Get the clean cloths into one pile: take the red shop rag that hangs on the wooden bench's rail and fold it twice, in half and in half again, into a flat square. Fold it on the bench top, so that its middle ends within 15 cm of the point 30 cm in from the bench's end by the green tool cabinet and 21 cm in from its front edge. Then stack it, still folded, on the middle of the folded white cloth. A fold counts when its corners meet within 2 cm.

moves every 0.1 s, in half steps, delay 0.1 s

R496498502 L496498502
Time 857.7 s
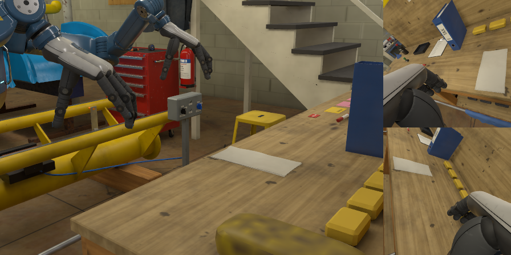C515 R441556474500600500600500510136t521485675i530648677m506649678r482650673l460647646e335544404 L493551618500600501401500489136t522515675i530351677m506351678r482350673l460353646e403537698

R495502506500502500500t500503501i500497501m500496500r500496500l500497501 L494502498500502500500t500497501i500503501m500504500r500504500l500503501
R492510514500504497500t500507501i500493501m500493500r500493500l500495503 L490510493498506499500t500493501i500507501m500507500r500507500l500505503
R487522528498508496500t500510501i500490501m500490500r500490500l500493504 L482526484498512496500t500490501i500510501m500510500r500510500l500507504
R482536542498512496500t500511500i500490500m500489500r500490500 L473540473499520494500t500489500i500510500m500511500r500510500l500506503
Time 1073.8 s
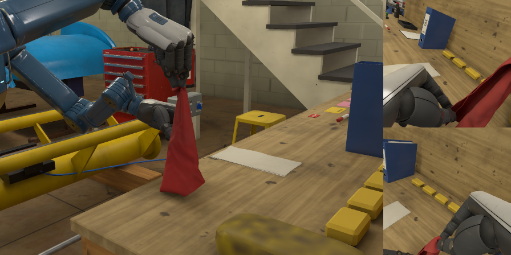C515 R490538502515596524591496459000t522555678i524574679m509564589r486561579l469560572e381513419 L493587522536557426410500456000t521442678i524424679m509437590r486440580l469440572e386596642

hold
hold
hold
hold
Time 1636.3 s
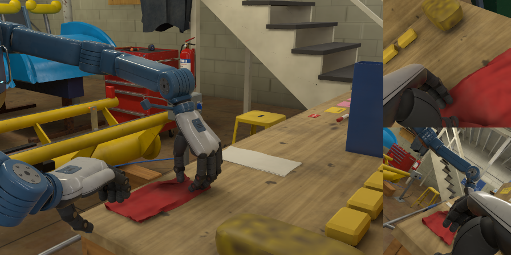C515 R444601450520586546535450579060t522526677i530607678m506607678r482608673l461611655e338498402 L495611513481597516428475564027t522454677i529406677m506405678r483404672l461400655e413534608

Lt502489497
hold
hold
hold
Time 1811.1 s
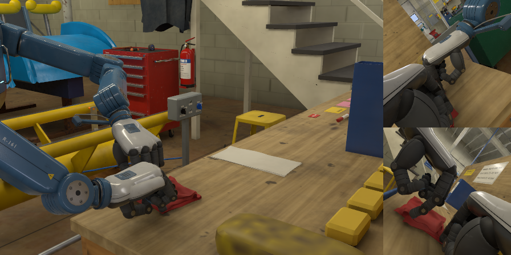C515 R479614475544581539560441554000t530563614i524568677m509562606r486557594l468555585e361505408 L462610495513598482442522579000t530437614i524426673m509438605r486443594l469445585e414550639

Ri500499499
hold
L496500505
Ri501494498e520488510 L495506506
Ri501496499 L495510506
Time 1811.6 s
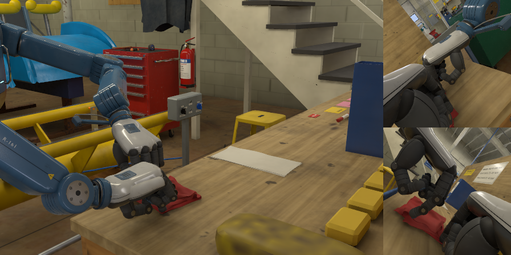C515 R479614475544581539560441554000t530563614i524568676m509562606r486557594l468555585e361505408 L461610495513598482442522579000t530437614i524426673m509438605r486443594l469445585e414550639

R499498502i502491497e529488514 L495510506
L495510504
L496510502
Ri500496498 L496510502i497502500
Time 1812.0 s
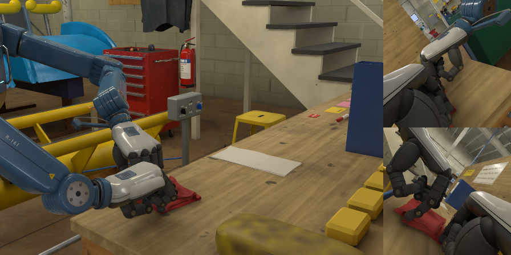C515 R479613475545581539560441554000t530563614i526563675m509562606r486557594l468555585e364503409 L461613496513598482442522579000t530437614i524426673m509438605r486443594l469445585e414552640

R494502501 L497508500i497502501
Ri500496498 Li498503501
R497502500 Li498504501
L498508503i499504502
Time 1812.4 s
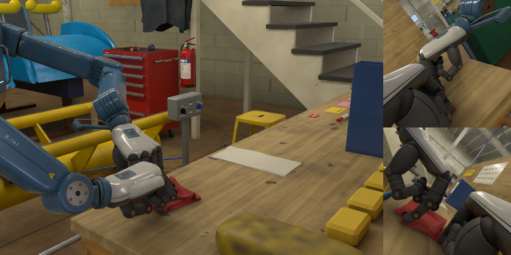C515 R479613476545581539560441554000t530563614i525562674m509562606r486557594l468555585e364503409 L461614496513597482442522579000t530437614i524428674m509438605r486443594l469445585e413553640

Li499505501
Ri501496498 Li500507499
Ri501495498 L498510503i501508498
L496508505i501510497
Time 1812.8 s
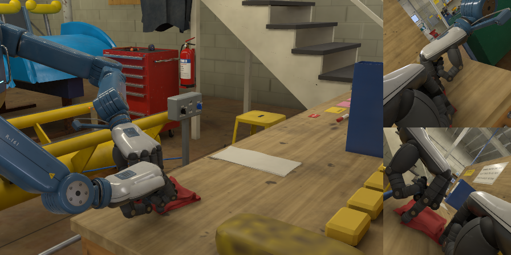C515 R479613476545581539560441554000t530563614i525562674m509562606r486557594l468555585e364503410 L461613496513597482442523579000t530437614i524432676m509438605r486443594l469445585e413552640

Ri501494497 L495508506i502512495
Ri501494497 L494506508
L496506509i501506497
Ri501495498 L496506509
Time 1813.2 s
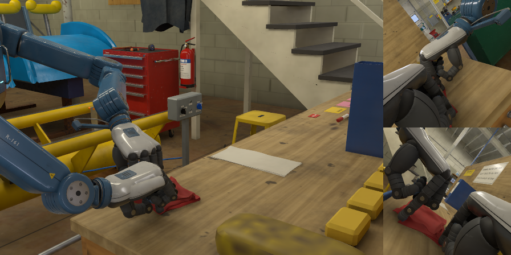C515 R479613476545581539560441554000t530563614i526560673m509562606r486557594l468555585e364503410 L461613496513597482442522578000t530437614i526439674m509438605r486443594l469445585e413553641

Ri501494498 L495506511
L495506511i501505498
L496506509
Ri501495497 L496506509i501507497
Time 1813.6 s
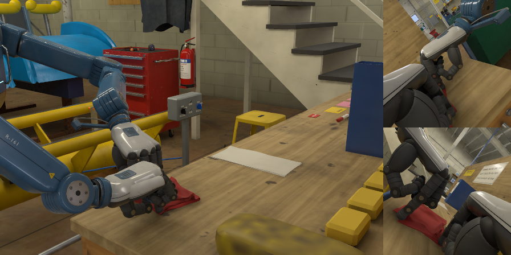C515 R479613476545581539560441554000t530563614i526559674m509562606r486557594l468555585e364502410 L460613497513597482442522578000t530437614i525437675m509438605r486443594l469445585e413553642

Ri501493497
Ri501494497 L496506505i501507497
Li502508496
Li501506497
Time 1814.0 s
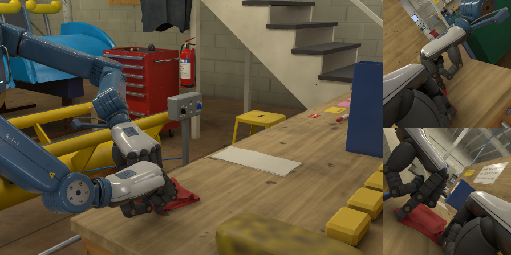C515 R479613476544581539560441554000t530562614i526560674m509562606r486557594l468555585e364502410 L460613498513597482442522578000t530437614i526439674m509438605r486443594l469445585e413553642

Ri501494497
Ri501496498 Li500501500
Ri501496498
Ri500499499 L499504504i500499500
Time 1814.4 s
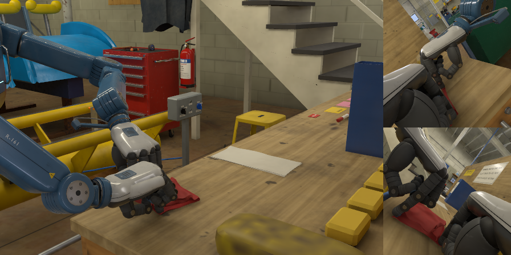C515 R479613476545581539560441554000t530562614i526560674m509562606r486557594l468555585e364502410 L460613498513598482442522579000t530437614i527444672m509438605r486443594l469445585e413553642

Ri499500500 L501504506
Ri499501500 L504504505i500498501
Ri500499500 L505504506
Ri499500500 L505504506i499498501
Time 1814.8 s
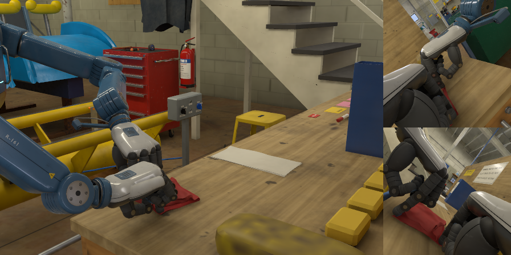C515 R479613475545581539560441554000t530563614i526561674m509562606r486557594l468555585e364502410 L460614498513598482442522579000t530437614i527444671m509438605r486443594l469445585e413553643

L505504506i499497501
Ri499502500 L504504508
L503504507i499496502
Ri499500500
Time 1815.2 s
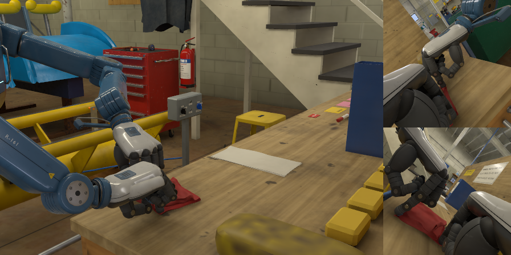C515 R479613475544581539560441554000t530563614i525562674m509562606r486557594l468555585e364502410 L461614499512598482442522579000t530437614i527444671m509438605r486443594l469445585e413552643

Ri500497499
Ri500495498
Ri500496498 L500504503
L500502503
Ri501495498 L499494504i499496502
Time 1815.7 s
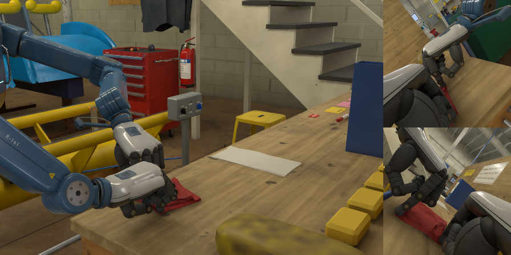C515 R479613476545581539560441554000t530563614i526562674m509562606r486557594l468555585e364502410 L462613499512598482442522579000t530437614i527443672m509438605r486443594l469445585e413552643

L499480504
Ri501494498 L503464507i499496502
Ri501496498 L505452511i499494503e510466503
Ri501494498 L512446518
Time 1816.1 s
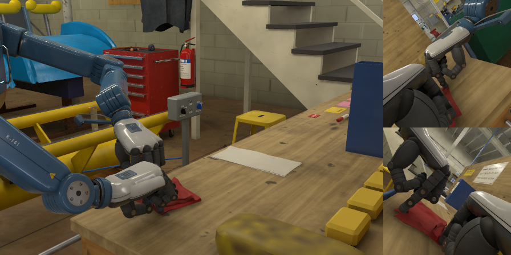C515 R479613476545581539560441554000t530563614i526561674m509562606r486557594l468555585e364502410 L462610500513598482442522579000t530437614i526439674m509438605r486443594l469445585e414551644

Ri500497498 L514446522i499496501
Ri500496498 L515450523
Ri500497499 L513456519
Ri499500500 L509470511
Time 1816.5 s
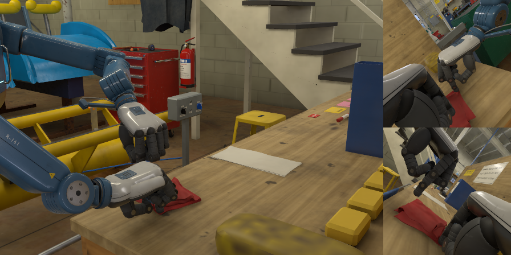C515 R479613476545581539560441554000t530563614i526561674m509562606r486557594l468555585e364502410 L465599504513598482442522579000t530438614i525435676m509438605r486443594l469445585e416543648

hold
Ri500497498
hold
Ri500497498 L498498503
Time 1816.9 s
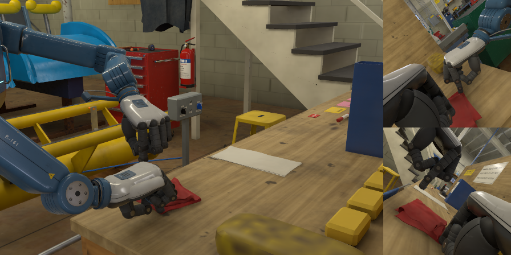C515 R479613475544581539560441554000t530561614i525563675m509562606r486557594l468555585e364502409 L466595505513598482442522579000t530438614i525435676m509438605r486443594l469445585e416541649

Ri500498499
R497500500i500499499 L498498503
R497498500i500500499 L496498505497504498500
R496492499i499500500 L497498510494510495500
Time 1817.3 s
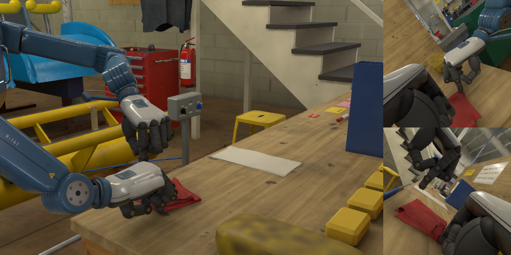C515 R479613475544581539560441554000t530561614i525562675m509562606r486557594l468555585e364502410 L466595506513598482442522579000t530438614i525435676m509438605r486443594l469445585e416541649

R491484499i499501500 L498502516487516493500
R487478498i499502500 L500504520483520493500
R481476496i499502501 L501508523481524492500e494506543
R476472492i500502501 L504510525480526493500e496494539
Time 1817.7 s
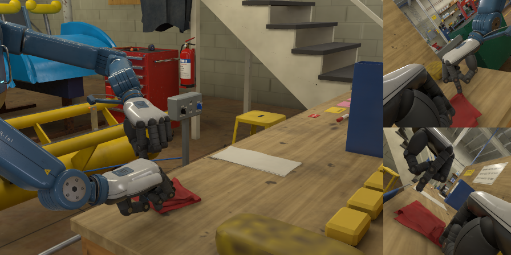C515 R477611475545581538560441554000t530562614i525563675m509562606r486557594l468555585e361502408 L467596508515595472455532583000t530438614i525435676m509438605r486443594l469445585e415544656

R471474492 L505514524480526493500e499486532
R467480498i499503501 L508514520482522494500
R463488508500500503500i499503501 L506514516486516495500
R458492521 L506512509491508496500e500492503
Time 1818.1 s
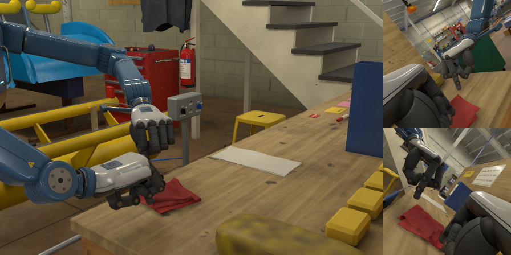C515 R471607473545581538561441554000t530562614i525566676m509562606r486557594l468555585e351502405 L468600511514590458472545585000t530438614i525435676m509438605r486443594l469445585e414541664

R454498533499498502500 L502512504494504498500e500504493
R452502539498498503500 L499512502
R452504539 L496514499
R455504539499500502500 L497512498
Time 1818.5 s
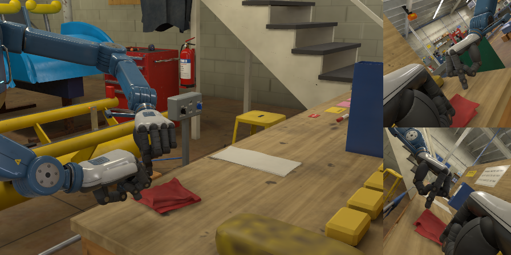C515 R462608480543582538562443554000t530563614i524568677m509562606r486557594l468555585e343506402 L469603512514588454476548584000t530438614i525435676m509438605r486443594l469445585e414540665

R463506535499500502500 L497512498
R473508527 L497514498
R482510522 L497516500
R487508515 L497514500
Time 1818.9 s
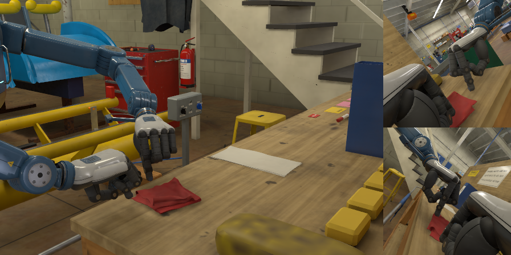C515 R456610487542583537562444555000t530563614i524568677m509562606r486557594l468555585e338510401 L469606511514588454476548584000t530438614i525435676m509438605r486443594l469445585e414543664

R490502510 L497508500
R492498504 L497502500
hold
hold
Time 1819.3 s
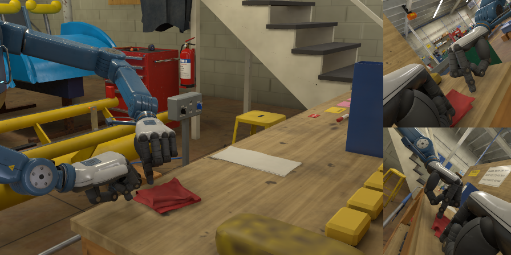C515 R455612489542583537562444555000t530563614i524568677m509562606r486557594l468555585e335517400 L469608511514588454476548584000t530438614i525435676m509438605r486443594l469445585e413546663

R492494501
hold
L494498501
hold
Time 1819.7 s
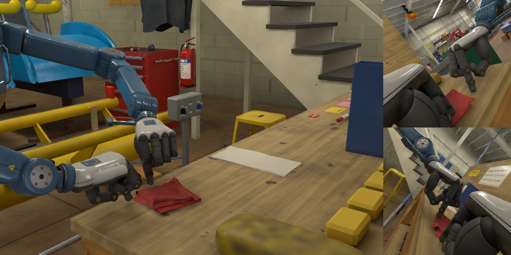C515 R455612489542583537562444555000t530563614i524568677m509562606r486557594l468555585e335518400 L469609511514588454476548584000t530438614i525435676m509438605r486443594l469445585e413546663

L494496501
hold
hold
R493494500 L496502502
R493496500 L497508500
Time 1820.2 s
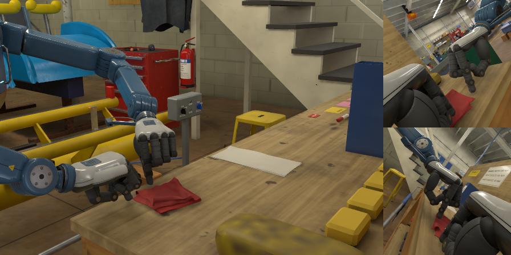C515 R455612489542583537562444555000t530563614i524568677m509562606r486557594l468555585e335518400 L469609511514588454476548584000t530438614i525435676m509438605r486443594l469445585e413546663

R493498503 L496512499
R495498504 L497512500
L497510500
R495496504 L496506502
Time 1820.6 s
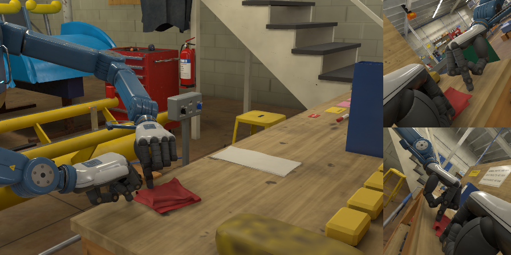C515 R456613489542583537562444555000t530563614i524568677m509562606r486557594l468555585e333523400 L469612511513588454476548584000t530438614i525435676m509438605r486443594l469445585e413548663

R495496506 L496502502
R498494506
R498496506
R498496506
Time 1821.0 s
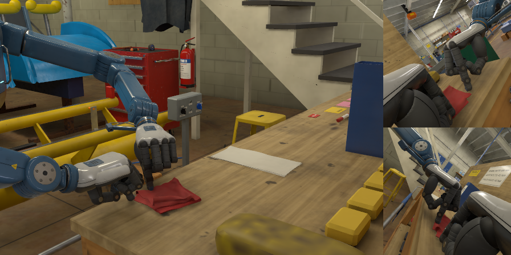C515 R457613490542583537562444555000t530563614i524568677m509562606r486557594l468555585e332526400 L469613511514588454476548584000t530438614i525435676m509438605r486443594l469445585e412550662

R498494506
R498494506
R500494507
R500496507
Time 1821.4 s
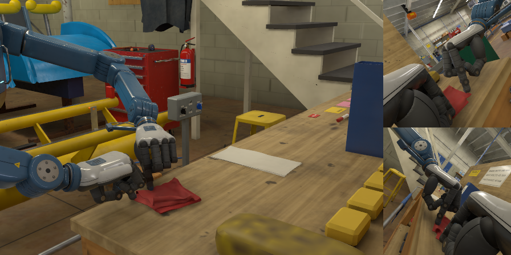C515 R458613492542583537562444555000t530563614i524568677m509562606r486557594l468555585e332528401 L469613511514588454476548584000t530438614i525435676m509438605r486443594l469445585e412550662

R498496506
R496496505
R495496504
hold
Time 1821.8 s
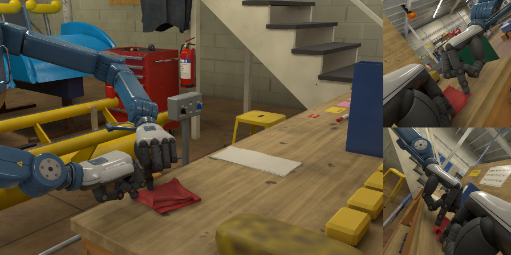C515 R459613493542583537562444555000t530563614i524568677m509562606r486557594l468555585e333530401 L469613511514588454476548584000t530438614i525435676m509438605r486443594l469445585e412549662

R494496501
hold
R493496500
R489496495 L496498502
R485496489
R481496486 L496500502
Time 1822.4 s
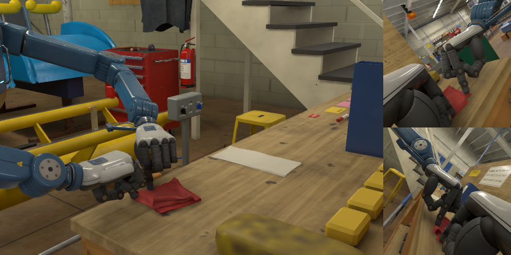C515 R458613492542583537562444555000t530563614i524568677m509562606r486557594l468555585e332529401 L469613511514588454476548584000t530438614i525435676m509438605r486443594l469445585e412550662

R481496486 L496502502
R486498492 Li499497501
R491500499 Li499496501
R494500501 L497500500
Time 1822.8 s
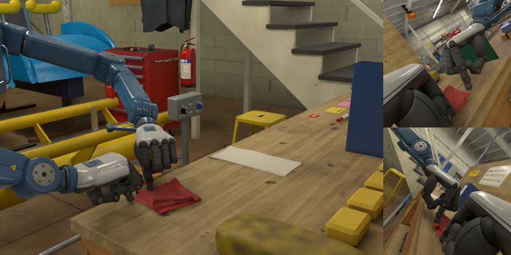C515 R456614490542583537562444555000t530563614i524568677m509562606r486557594l468555585e332525400 L469613511514588454476548584000t530438614i525435676m509438605r486443594l469445585e412550662

R494502501 Li499495502
hold
hold
Li499496501
